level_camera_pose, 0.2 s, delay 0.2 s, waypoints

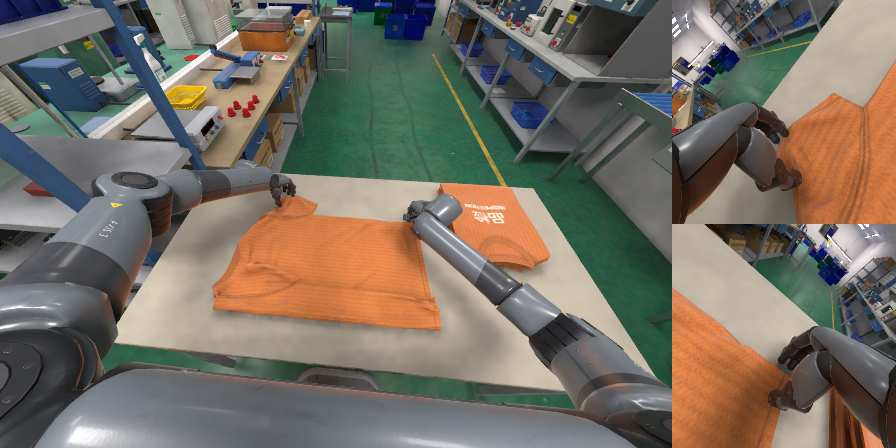R 279 640 499, 1 100 0, 8 0 100, 43, tips 16 17 124, 26 76 125, 6 77 125, -15 77 121. L -201 638 626, 0 100 0, -50 0 -87, 54, tips 17 -11 124, 27 -82 125, 6 -82 124, -16 -82 121. Base. Head 5 52. Camera 662, 0 79 61, 100 0 0
R570660375501600500508500600043t500500500i500500500m500500500r500500500 L450659406500600500450500413054t500500500i500500500m500500500r500500500 B500500500 E500500

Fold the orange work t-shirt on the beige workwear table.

R570662375499600500509500600043t501500500i500500501 L450661406500600500450500413054m500501500r500501500 E499500
